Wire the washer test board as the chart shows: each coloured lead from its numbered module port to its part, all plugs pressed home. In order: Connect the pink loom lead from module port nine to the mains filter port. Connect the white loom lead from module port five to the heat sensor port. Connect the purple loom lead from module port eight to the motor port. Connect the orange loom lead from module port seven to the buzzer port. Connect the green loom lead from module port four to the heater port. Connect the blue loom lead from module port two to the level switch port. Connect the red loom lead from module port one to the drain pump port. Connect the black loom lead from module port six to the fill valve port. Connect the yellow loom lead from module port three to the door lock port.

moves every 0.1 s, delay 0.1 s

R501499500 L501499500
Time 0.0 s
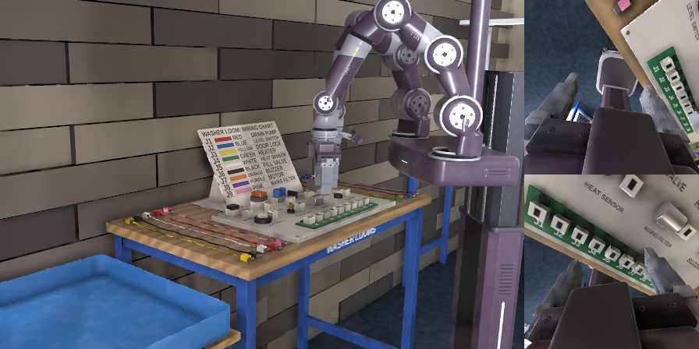C512 R554592684500600500495500600094e576469690 L541582619500600500495500600094e580467614

B501502497
B503506489
B505512477
B508519466
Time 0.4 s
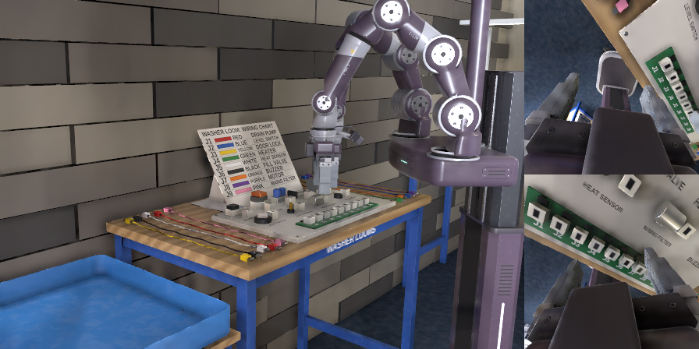C512 R554592685500600500497500600094e576469690 L540581620500600500497500600094e579467614

B511525456
B514529446
B516533438
B517537432
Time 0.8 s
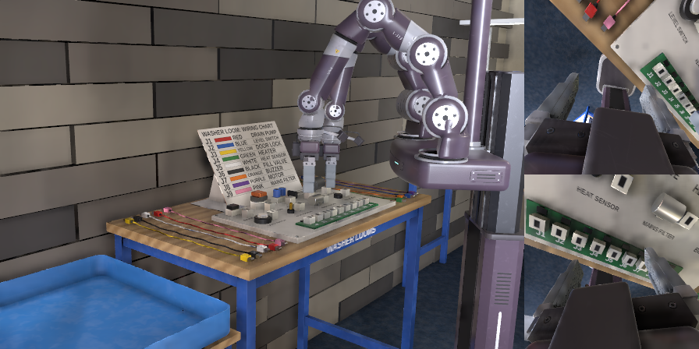C512 R554592685500600500514500599094e577469686 L529581623500600500514500599094e566467611

B519539428
B520540425
B520541423
B520541423
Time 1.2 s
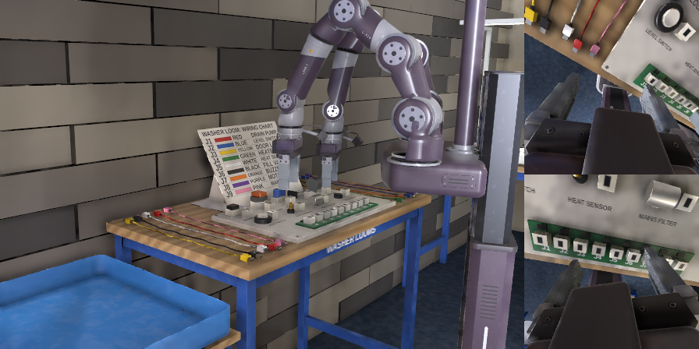C512 R554592685500600500534500594094e577469683 L517581630500600500533500594094e553467610

B520540425
B519538430
B517535435
B514531442
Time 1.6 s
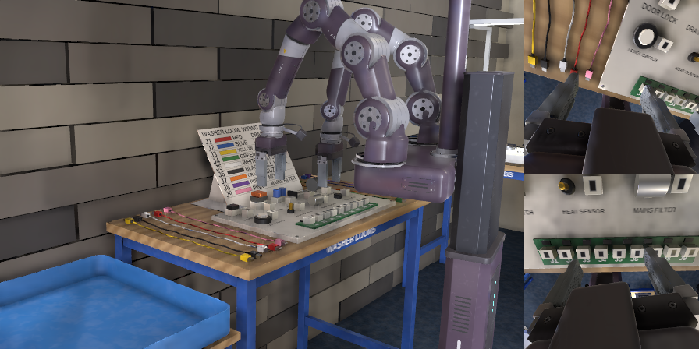C512 R554592685500600500554500584094e576469678 L506582640500600500553500585094e536467613

B512527451
B510522461
B507516471
B504509482
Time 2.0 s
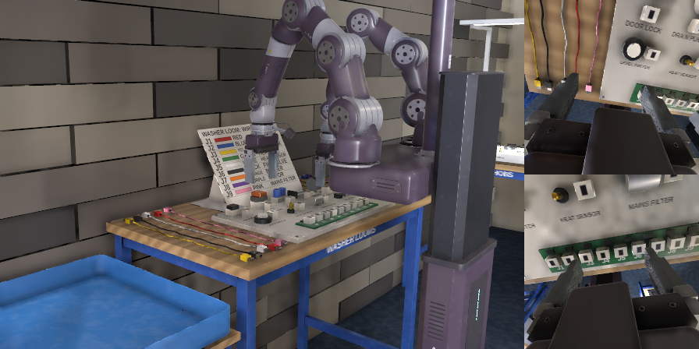C512 R554592685500600500565500576094e575469675 L500582647500600500565500576094e526467617

hold
hold
hold
hold
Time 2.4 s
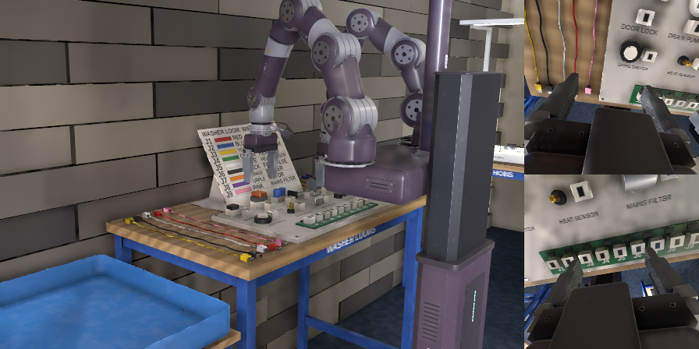C512 R555592686500600500566500575094e575469675 L500581649500600500566500575094e524467618

hold
R494497498504498508460 L495496500501500501500
R489493496508495516460 L490492501503501503500
R486490493508492517460 L487489501503501504500
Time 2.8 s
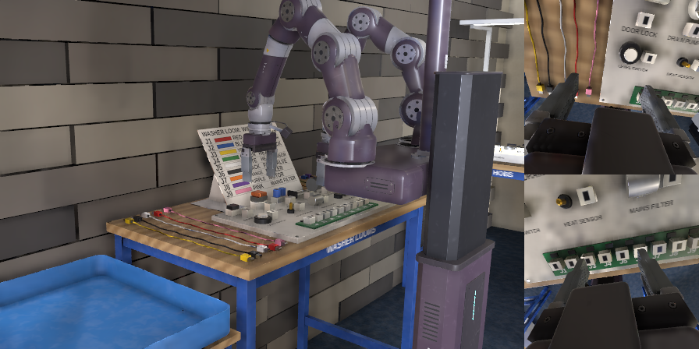C512 R552591685488599506564503577054e577467673 L497580649498600502567500574094e524466617

R484488490506489515478 L484487501503500504500
R480486488505488514500 L481486503503500503500
R477484486504487514500 L479485503503501503500
R478484486503487514500 L478485502503501504500
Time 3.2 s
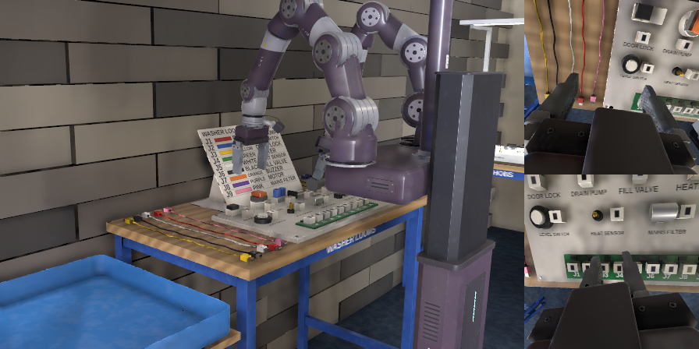C512 R543585681466593510548508588032e581465667 L489574650494600507567499574094e523464614

R480484486502487514500 L478484501503500504500
R480485485501486514500 L478483501503500503500
R479486484500486513500 L478483501503501503500
R478486484499485512500 L478483501503501504500
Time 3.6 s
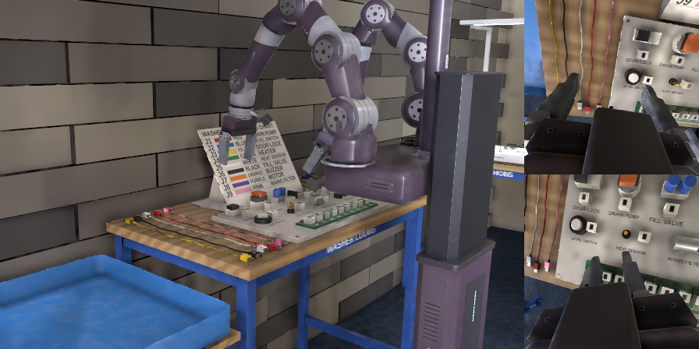C512 R534579675446584504527513596032e582463666 L479567651489599512568499573094e522463610

R479486485498485512500 L478483500503501504500
R480487484498484512500 L477484500503500504500
R480489481498484511500 L478484501503500504500
R481491478497483511500 L478485502503501504500
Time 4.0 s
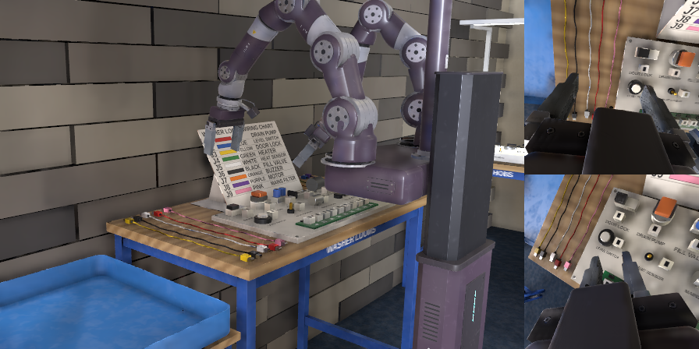C512 R525574669435575490504516599032e581464667 L470561652485598516569499573094e521462608

R483493476496482510500 L478487502503501504500
R485495475495480509500 L477489502503500504500
R487496475495479509500 L476490502503500503500
R489498474495479508500 L474491501503501503500
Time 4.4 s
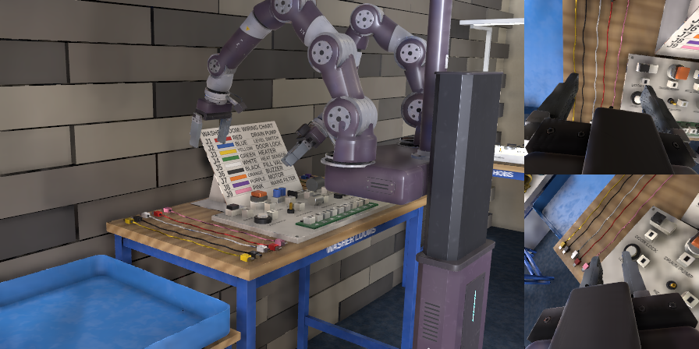C512 R516571657431563464470521593032e574468671 L458555653480596521569499572094e517463607

R490501473495478508500 L474493501503501504500
R492502472495476508500 L475494501503500504500
R495503473495474507500 L476495502503500504500
R496505474496472507500 L475496502503500504500
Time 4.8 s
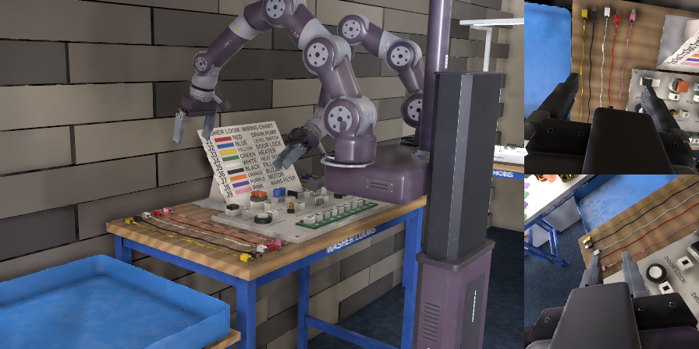C512 R513572646440554441442521578032e568474673 L447553654476594525570499571094e513465607

R497508474497471507500 L474497502503501504500
R498509474498469507500 L473500502504501504500
R500510475500468508500 L474501502504500504500
R501512476502466509500 L475502501503500504500
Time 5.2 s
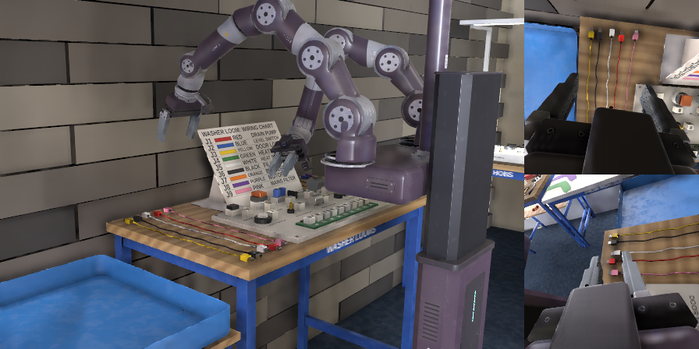C512 R511575635468546417411516543032e557484674 L435553655472591530571499570094e507469608

R502512478504465509500 L477502501503501504500
R503510483505471507500 L481502501
R503508487505477506500 L485501500502500502500
R502506490504480506500 L488500501502500503500
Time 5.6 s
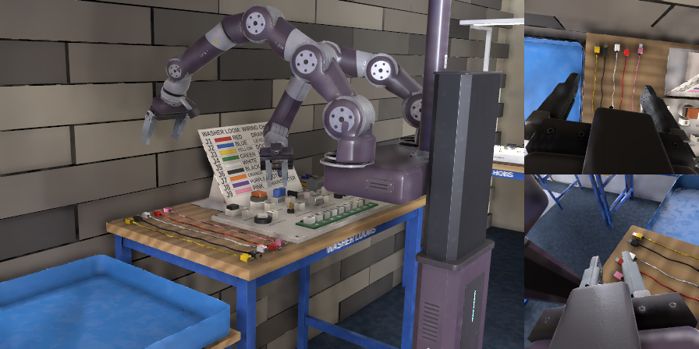C512 R511580626503550413400504498032e547493669 L425555656469589533572499570094e501474608

R502505491504481505500 L489500501502500503500
R502506492506481505500 L490499502
R502506493507481505500 L491500502502500502500
R502506493507481505500 L491500501502500502500
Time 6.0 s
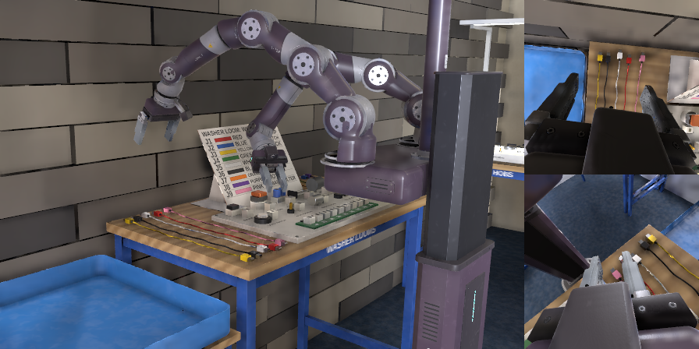C512 R511583622527559424407497465032e542499661 L419555657466587536572499570094e497478608

R502506493507481505500 L491500501502500502500
R503505495508481505500 L493499501
R502504497509482505500 L495499501501500502500
R502504498509482504500 L495499501502501503500
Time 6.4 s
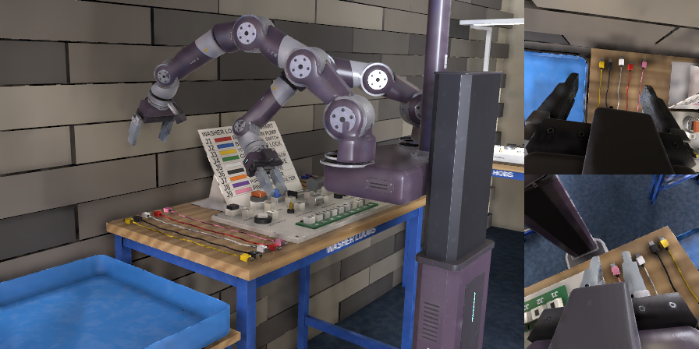C512 R511586620541568439419497442032e541502655 L415556657464585538572499569094e495480608

R502503498508483504500 L496499500
R502501499505489503500 L498499500
L500498500
hold
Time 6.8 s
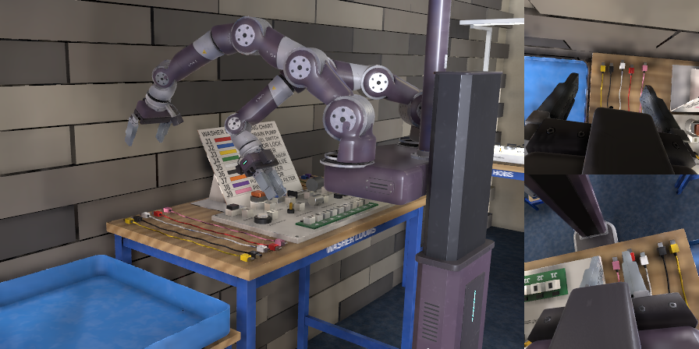C512 R511587619548575455432500426032e540504649 L413556657463584539573500569094e494482608

hold
hold
hold
R502499499 L502498500
R503499499 L503498500
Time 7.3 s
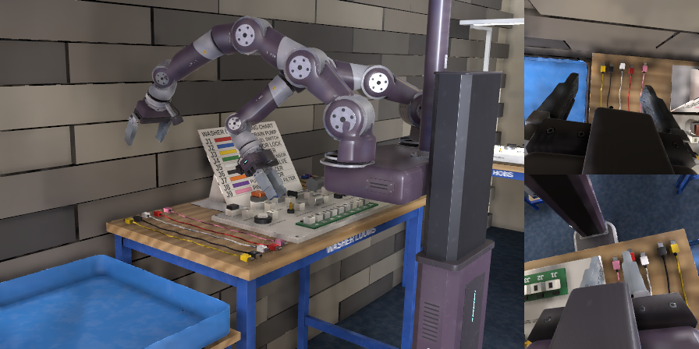C512 R511587619548575455432500427032e540503649 L413556657463584539573500569094e494481608

hold
hold
hold
hold
R502503500e499505500 L502503500e499505500
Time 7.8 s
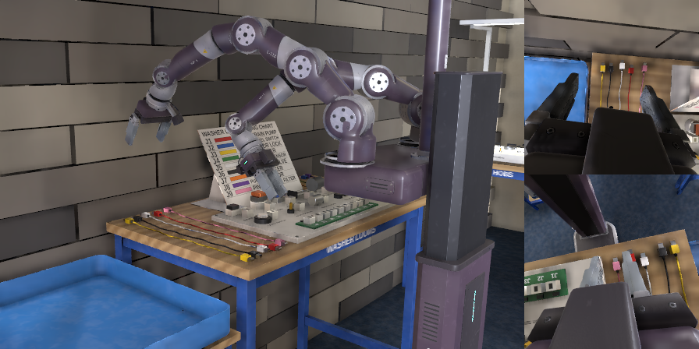C512 R512587619548575455432500427032e540503649 L414556657463584539573500569094e494481608

R502511500e499512500 L502510500e499512500
R502519500e499520500 L502518500e499518501
R501522501e498523500 L501522500e498521501
R501519501e499520500 L501520500e499520500
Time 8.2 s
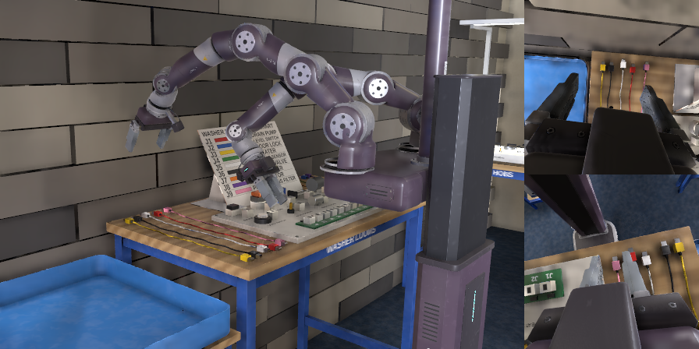C512 R512593619548575455432500427032e540508649 L414562657463584539573500569094e494485608

R501517500e500518500 L502516500e499518500
R502516500e500518500 L503514500e500518500
R502515500e500518500 L502514500e500519500
R501511500e501515500 L501511500e500518500
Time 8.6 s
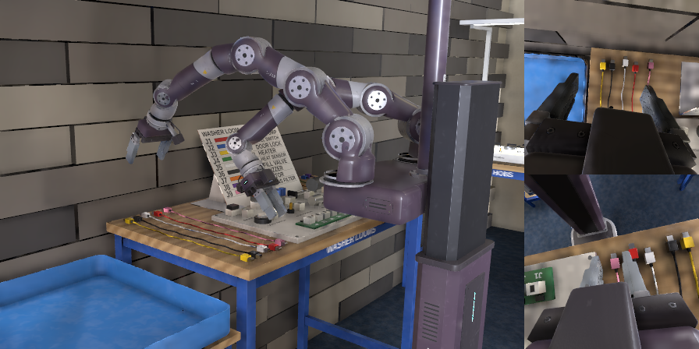C512 R512602619548575455432500427032e539516649 L414570657463584539573500569094e494493608

Re501508500 Le501511500
hold
hold
hold
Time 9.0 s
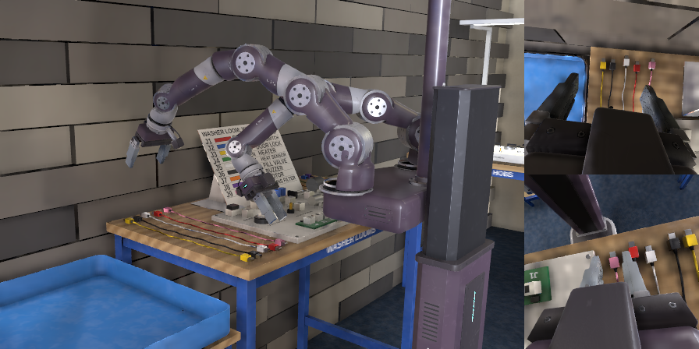C512 R512603619548575455432500427032e540519649 L414572657463584539573500569094e494498608

R502500500 L502500500
R502502500500500499503
R503511500499501498500
R504519500498501498496
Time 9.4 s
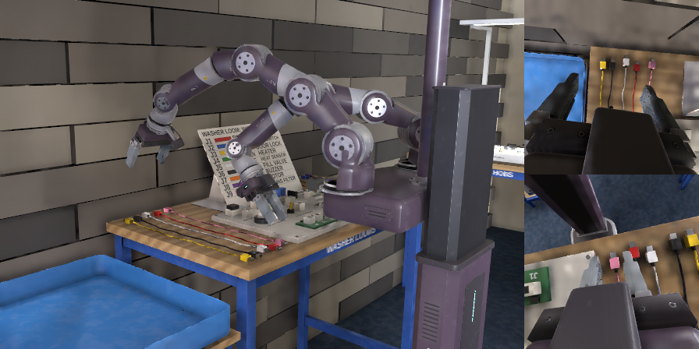C512 R512606619549574455432501427035e539522649 L414572657463584539573500569094e494498608

R504522500497501497500
R502520499497502497500
R502517499
R502513500
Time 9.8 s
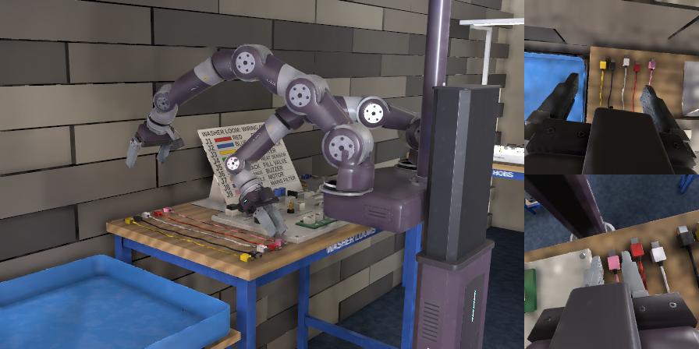C512 R513614619551570451430501428030e537529650 L414572657463584539573500569094e494498608

R502509500
R502506500
R501503501
R501501501
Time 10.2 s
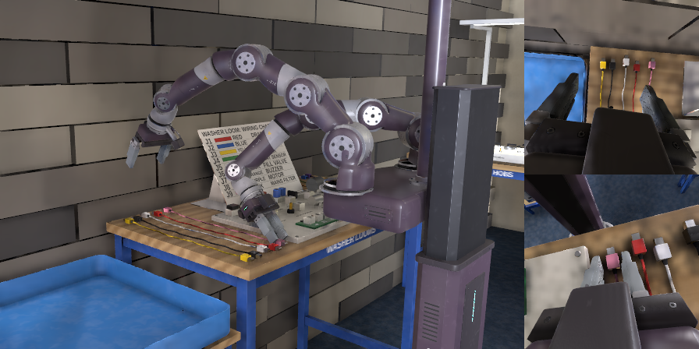C512 R513618619551571451430501428030e536533650 L414572657463584539573500569094e494498608

hold
R501499500500500500470
R501499500
hold
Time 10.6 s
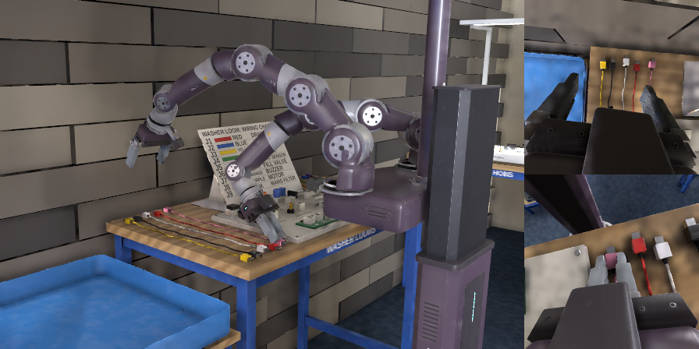C512 R513618619551570451430501428017e536533650 L414572657463584539573500569094e494498608

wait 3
R500488502 L502501503500500500460
R499475505500500501500 L503503507500500500460
R498463507501501502500 L504505510500500501460
R498456507502503502500 L505506512500499501478
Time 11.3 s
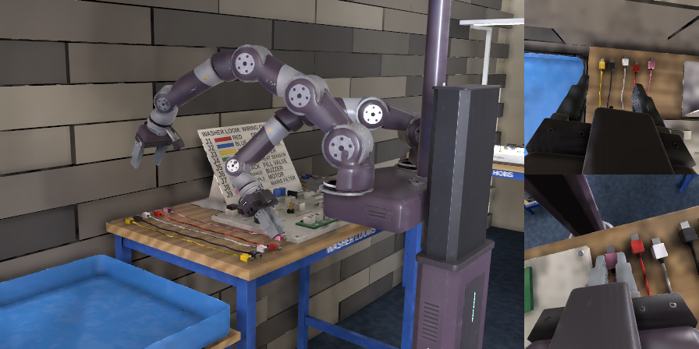C512 R512613620550571451430500428017e537529650 L414573659463584539573500569054e494499609

R497452510503504502500 L505508514501498501500
R495452514503504502500 L505510517502496502500
R495454519503504502500 L505515521502495503500
R496456523503504502500 L504518525502495503500
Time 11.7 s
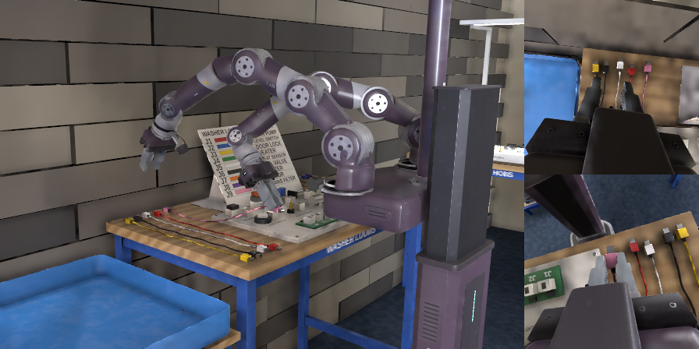C512 R510594624545575451426500433017e542513653 L416577665460583539570500571032e495501613

R500462528503505502500 L506521530502495503500
R506469533503504502500 L509523533502495503500
R513479540503504502500 L510525535502495503500
R518488543503504502500 L511525535503496503500
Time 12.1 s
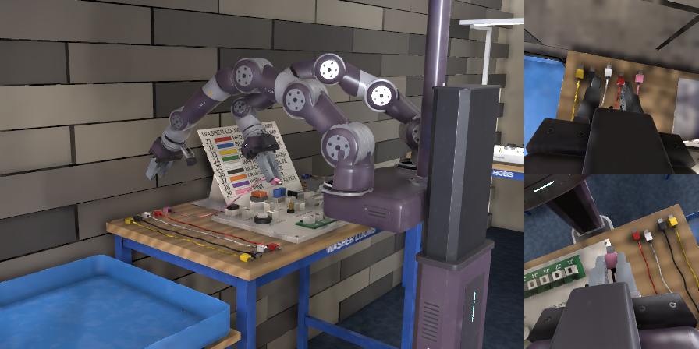C512 R510577637538579451421500438017e549501659 L418587677454581538564500577032e495507621

R519494538503504502500 L513525534503496503500
R517497529503504502500 L514524531502495504500
R510499516 L513520525502495504500
L511514519503495503500
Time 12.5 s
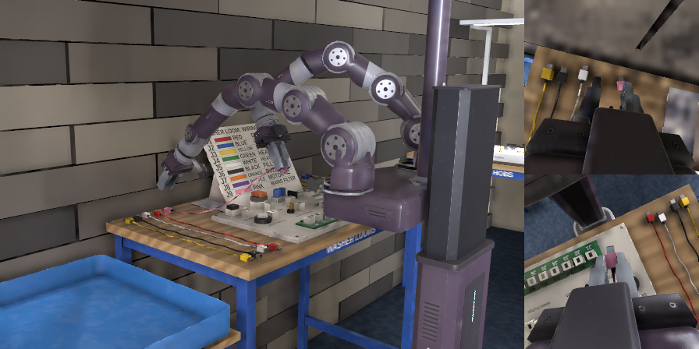C512 R517574652532582452417499444017e557493667 L423599692448577537559501581032e497517631

L506507510
hold
hold
hold
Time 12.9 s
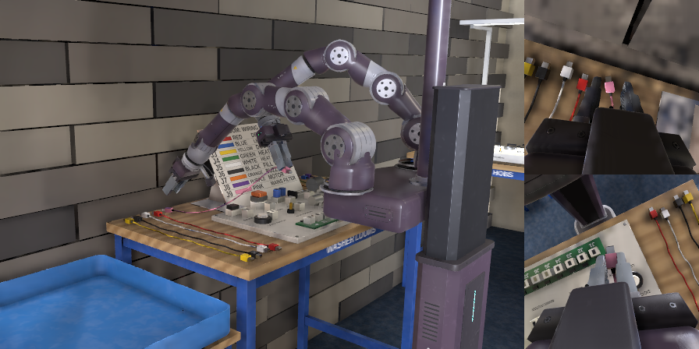C512 R518574654532582453417500444017e557492667 L425603697445575536555500583032e499523635

L502500500500500501505
L501505501500498502500
L500509503501496502497
L500511503502496502500
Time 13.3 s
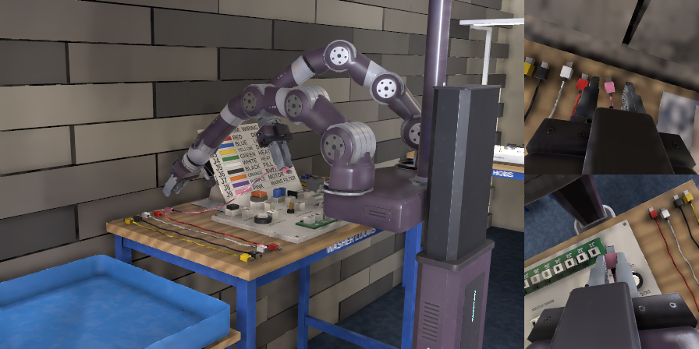C512 R518574654532582453417500444017e557492667 L425604697444574536554500584037e500524635

L499512503502496503500
Re500501501 L498516503502494505500e505528504
L498520503502493506500
L499518502502495504500
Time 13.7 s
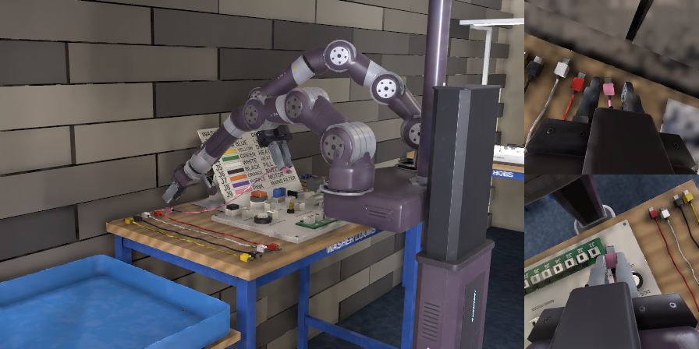C512 R518574654532582453417500444017e557492667 L424610699438571533548500588034e501534636

L499513500
L500509499
L501506499
L502503499
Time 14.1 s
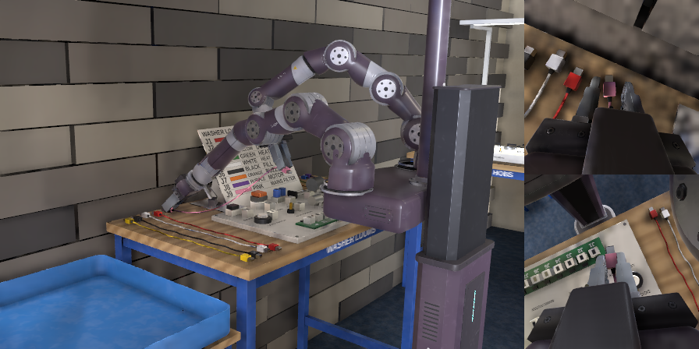C512 R518574654532582452417500444017e557492667 L423617699434568532544500590034e502543637

L502502499
hold
hold
hold
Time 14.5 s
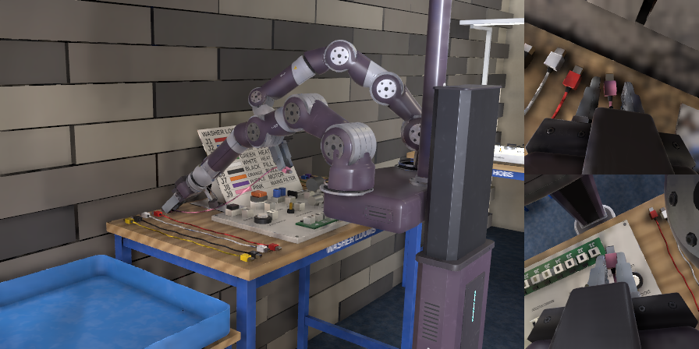C512 R518574654532582453417500444017e557492667 L424618699434568532544500590034e503544637

L502501499500500500466
hold
hold
L501501499
R501499500
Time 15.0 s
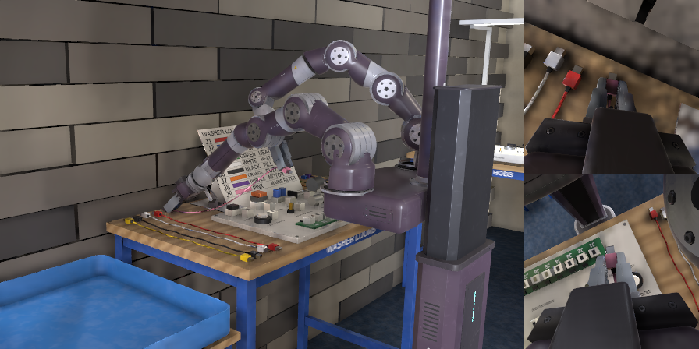C512 R518574654532582453417500444017e557493667 L424618699434568532544500590017e503544637

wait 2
R500489501 L505486497
R499477502 L509470494
R504469506 L513453492
R511467511499499501500 L517445489500499499500
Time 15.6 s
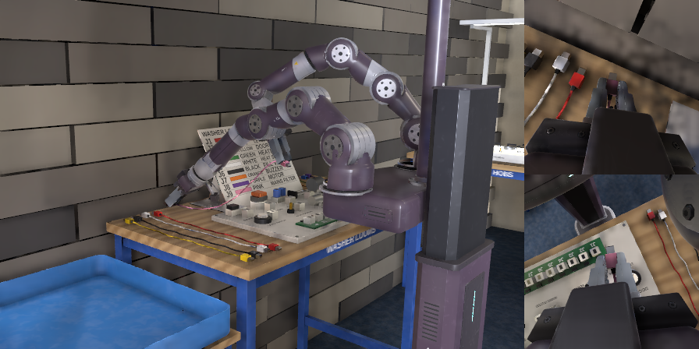C512 R517568655532582453417500444017e559491667 L426610698434568532544500590017e504538635

R520474518495493507500 L521444485501495492500
R527484524490486513500 L525447482502491485500
R530492526488484515500 L531452478503489482500
R531495525489484516500 L537457475503489481500
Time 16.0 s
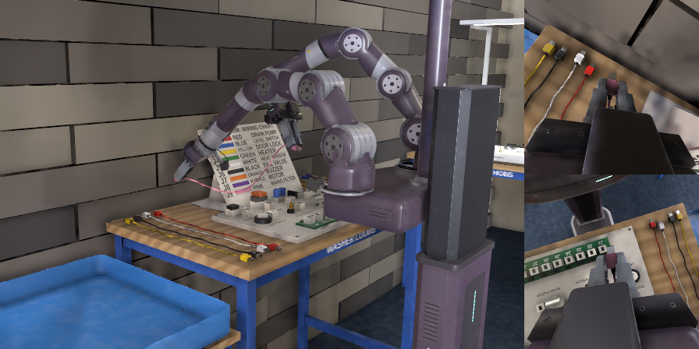C512 R526558663527581448427482434017e568484670 L435587691441575529535492593017e509513630

R532497524490485517500 L541461472504489481500
R532498524491486518500 L545463471504489480500
R532499524492488519500 L547465474504489480500
R532499525493489520500 L550467479503489480500
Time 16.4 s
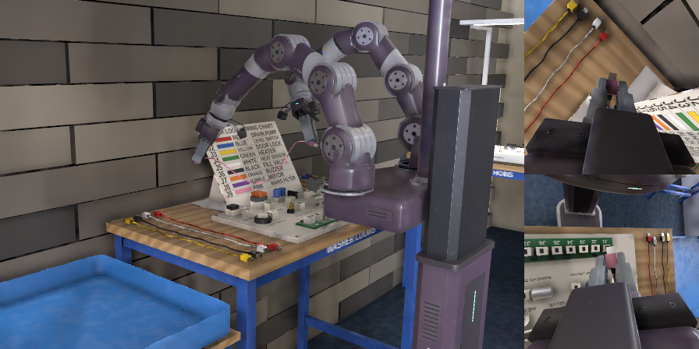C512 R542557675514579440454452426017e582477676 L455569677461589525512478597017e520487617

R532499526495489521500 L555471491503489480500
R532498526497490522500 L560475505504489481500
R532499527499491522500 L561484519504489481500
R531500527502491523500 L560491529504489480500
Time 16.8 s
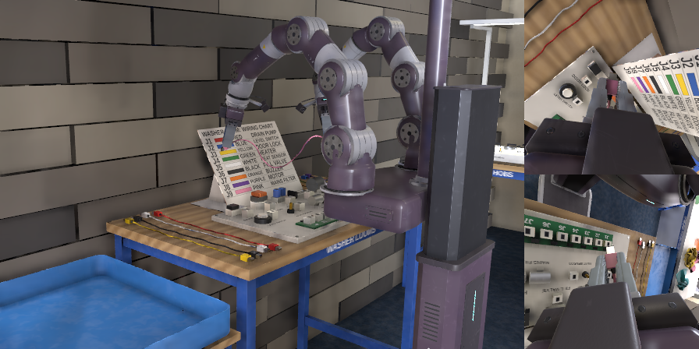C512 R556557686497578437483438424017e594474678 L480559678482595525489473595017e529480612

R530500528504492523500 L557495534504489481500
R530499529507492522500 L555495535505489481500
R531498527509492522500 L556495535506489482500
R531499526511492521500 L558494534507489482500
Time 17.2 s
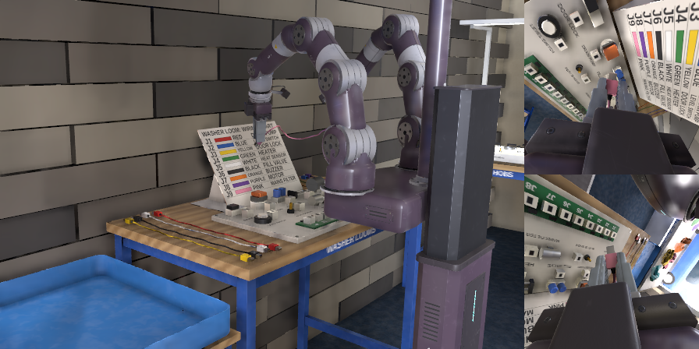C512 R569556699476579443514445418017e605472679 L504558693504596529465474590017e533481618

R532502526513491520500 L558495533506489481500
R531505527514490518500 L555496532505489481500
R528513526512489517500 L553496533505489481500
R525521523510487516500 L553497533505490480500
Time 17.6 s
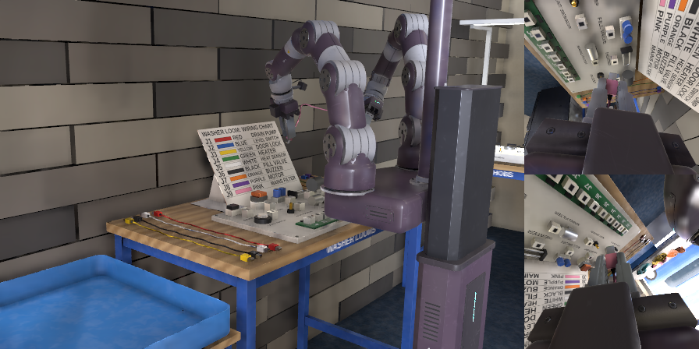C512 R583559710460579454539469413017e612473682 L528557707523590537444481581017e537483624

R519529517508484516500 L553502531505490480500
R513535509507481517500 L551510528505489481500
R506538503506478518500 L542527525505489481500
R502539499505478517500 L530542519505489482500
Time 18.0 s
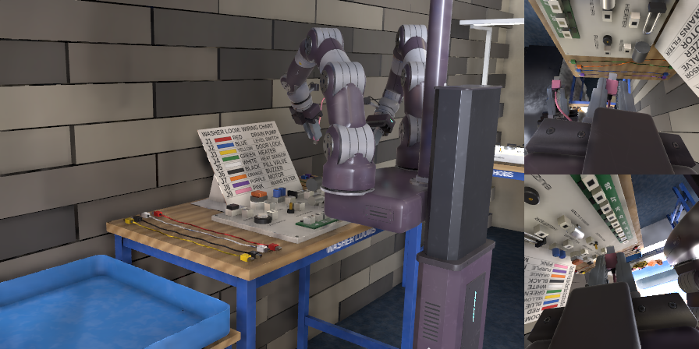C512 R589571716454574451563488423017e615479692 L548560718539580546430493571017e540486629

R501541498503487510500 L515552510504493489500
R501542498502496503500 L505557502
R501539497 L502555497501499499500
R500534497 L502548496
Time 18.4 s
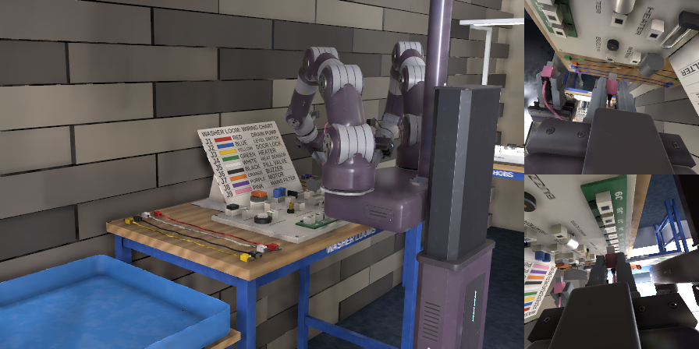C512 R589591715453569445576500435017e616494709 L554587722545573551424501565017e539502639

R500528498 L501539497
R500521499 L500531498
R500511499 L499517498
R500503499
